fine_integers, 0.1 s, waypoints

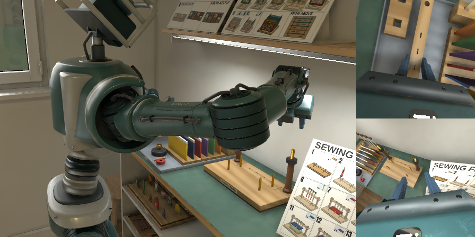R 520 -236 326, 54 46 -71, 65 -76 1, 47. L 449 510 58, 47 5 -88, 9 -100 -1, 29. Base. Camera -128 -950 615, 37 88 -30, 92 -38 2
51999,-23646,32626,-25140,-9402,-10427,4680,44910,50951,5777,-30192,-1264,-7557,2916,0,0,0

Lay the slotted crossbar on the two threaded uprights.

51975,-23671,32607,-25180,-9337,-10449,4680,44918,50903,5891,-30283,-1136,-7660,121,3,6,2
